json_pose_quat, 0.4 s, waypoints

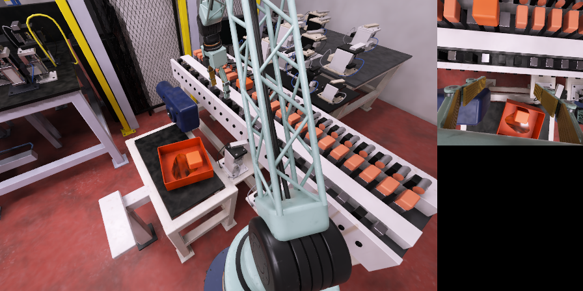R 812 -377 1003, -3 -16 -99, -100 9 1, 139. Base. Camera 44 166 1582, 54 -38 -75, -57 -82 0
{"arm": {"position": [0.812, -0.377, 1.003], "rotation": [0.065, 0.674, -0.735, 0.050], "gripper": 0.139}, "base": [0.000, 0.000, 0.000]}

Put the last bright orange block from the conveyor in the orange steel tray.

{"arm": {"position": [0.851, -0.472, 1.005], "rotation": [0.067, 0.686, -0.722, 0.061]}}
